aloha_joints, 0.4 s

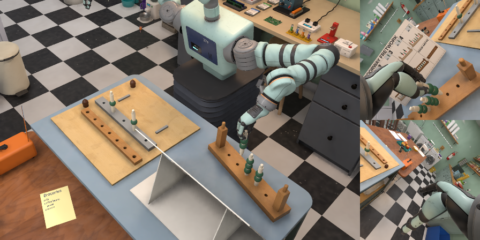R joints 54 139 -19 113 148 -74 40, 411 -375 293, 0 0 -100, 100 0 0, 81, tips 13 -10 103, 18 89 104, 3 90 105. L joints 93 130 -74 109 134 -67 13, 419 498 178, 0 1 -100, -99 13 0, 10, tips 13 -27 105, 18 -49 105, 3 -50 105. Torso joints 158. Base. Camera 1132 942 993, -50 -53 -69, -75 66 4
[1.619, 2.267, -1.292, 1.910, 2.335, -1.170, 0.218, 0.12, 0.013, -0.027, 0.105, 0.018, -0.049, 0.105, 0.003, -0.050, 0.105, 0.940, 2.424, -0.330, 1.977, 2.582, -1.290, 0.703, 1.00, 0.013, -0.010, 0.103, 0.018, 0.089, 0.104, 0.003, 0.090, 0.105, 0.158, 0.000, 0.000, 0.000]

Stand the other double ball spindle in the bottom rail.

[1.592, 2.274, -1.375, 1.961, 2.265, -1.032, 0.173, 0.09, 0.013, -0.028, 0.105, 0.017, -0.048, 0.105, 0.003, -0.049, 0.104, 0.940, 2.425, -0.330, 1.977, 2.581, -1.289, 0.703, 1.00, 0.013, -0.010, 0.103, 0.018, 0.089, 0.104, 0.003, 0.090, 0.105, 0.158, 0.000, 0.000, 0.000]
